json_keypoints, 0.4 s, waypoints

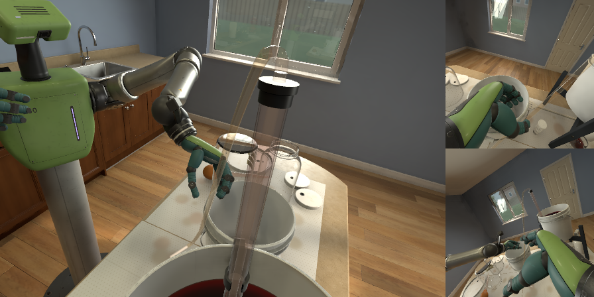R 471 -113 508, -7 91 -40, 97 16 19, 96, tips 15 -12 123, 21 106 124, 4 106 125, -13 107 122, -28 104 102. L 705 157 317, 55 -45 -70, -61 -79 3, 41, tips 15 -18 124, 21 -75 125, 4 -75 125, -12 -75 122, -27 -78 109. Camera 1005 -149 689, -57 64 -51, 70 71 11
{"right": {"points": [479.7, -222.4, 555.9, 414.5, -122.3, 496.8, 527.0, -103.6, 518.3], "thumb": [14.9, -11.9, 123.1], "index": [21.1, 105.6, 124.2], "middle": [3.9, 106.2, 125.3], "ring": [-12.6, 106.7, 121.6], "little": [-28.2, 104.3, 102.2]}, "left": {"points": [639.1, 210.7, 401.8, 686.6, 132.7, 318.2, 723.9, 181.4, 316.4], "thumb": [15.1, -18.5, 124.0], "index": [21.0, -74.6, 125.1], "middle": [4.1, -75.3, 124.8], "ring": [-12.4, -75.2, 121.7], "little": [-27.3, -77.6, 109.4]}}

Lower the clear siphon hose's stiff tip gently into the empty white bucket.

{"right": {"points": [479.8, -222.4, 555.8, 414.7, -122.3, 496.7, 527.1, -103.6, 518.2]}, "left": {"points": [664.5, 199.2, 375.3, 706.9, 115.3, 296.4, 742.0, 152.3, 292.6], "thumb": [15.2, -24.1, 123.8], "index": [21.0, -69.3, 125.1], "middle": [4.1, -70.0, 125.1], "ring": [-12.4, -68.9, 121.7], "little": [-27.3, -70.4, 109.4]}}
